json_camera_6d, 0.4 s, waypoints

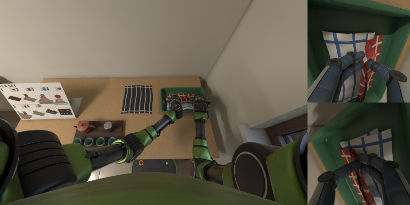R 334 -14 967, 13 5 99, -25 97 -2, 0, tips 0 -5 141, 12 8 144, -12 7 144. L 154 -4 963, 5 5 100, 1 -100 5, 0, tips 0 17 143, 12 4 144, -12 5 143. Base. Camera 1655, 0 -48 -88
{"right": {"position": [0.334, -0.014, 0.967], "rotation": [0.959, 0.246, -0.141, -0.251, 0.968, -0.019], "gripper": 0.000, "thumb": [0.000, -0.005, 0.141], "index": [0.012, 0.008, 0.144], "middle": [-0.012, 0.007, 0.144]}, "left": {"position": [0.154, -0.004, 0.963], "rotation": [-0.998, -0.008, 0.055, 0.011, -0.998, 0.054], "gripper": 0.000, "thumb": [0.000, 0.017, 0.143], "index": [0.012, 0.004, 0.144], "middle": [-0.012, 0.005, 0.143]}, "base": [0.000, 0.000, 0.000]}

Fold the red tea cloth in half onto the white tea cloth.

{"right": {"position": [0.334, -0.006, 0.966], "rotation": [0.959, 0.244, -0.144, -0.251, 0.967, -0.037], "gripper": 0.025, "thumb": [0.000, -0.023, 0.146], "index": [0.012, 0.021, 0.146], "middle": [-0.012, 0.021, 0.146]}, "left": {"position": [0.154, 0.002, 0.962], "rotation": [-0.999, -0.007, 0.054, 0.011, -0.997, 0.073], "gripper": 0.024, "thumb": [0.000, 0.021, 0.146], "index": [0.012, -0.022, 0.146], "middle": [-0.012, -0.023, 0.147]}, "base": [0.000, 0.000, 0.000]}
